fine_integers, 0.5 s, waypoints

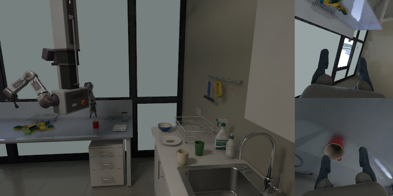R 243 -535 920, 1 1 -100, 30 95 2, 72. L 495 248 1278, 85 -40 -34, 42 91 0, 72. Base. Camera -1335 1181 1628, 41 -89 -20, -91 -42 0
24304,-53500,92039,4762,30937,217,7176,49457,24792,127803,4169,18847,-2946,7200,0,0,0

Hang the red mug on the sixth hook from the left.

23830,-54381,92039,4569,30982,12,7176,49452,24806,127785,4157,18775,-2940,7200,-4,2,2
